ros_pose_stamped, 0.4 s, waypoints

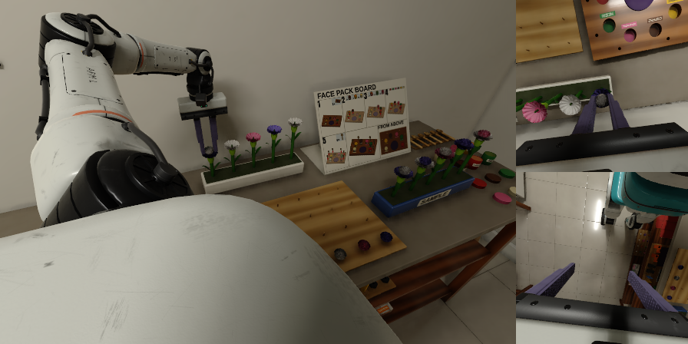R 331 -169 372, 0 0 -100, 0 100 0, 128. L 196 753 163, 0 0 -100, -100 2 0, 28. Base. Head 69 39. Camera 101 80 602, 28 72 -63, 93 -36 0
right_pose: {position: {x: 0.3314, y: -0.1695, z: 0.3725}, orientation: {x: 0.000, y: 1.000, z: 0.001, w: 0.000}}
right_gripper: {position: 0.1280}
left_pose: {position: {x: 0.1959, y: 0.7532, z: 0.1629}, orientation: {x: -0.701, y: 0.713, z: 0.002, w: 0.001}}
left_gripper: {position: 0.0276}
base: {forward: 0.0000, left: 0.0000, turn_left: 0.000}
head: {pan: 1.201, tilt: 0.680}

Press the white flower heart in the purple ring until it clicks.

left_pose: {position: {x: 0.1958, y: 0.7531, z: 0.1631}, orientation: {x: -0.701, y: 0.713, z: 0.002, w: 0.001}}
left_gripper: {position: 0.0426}
base: {forward: 0.0002, left: 0.0000, turn_left: 0.000}
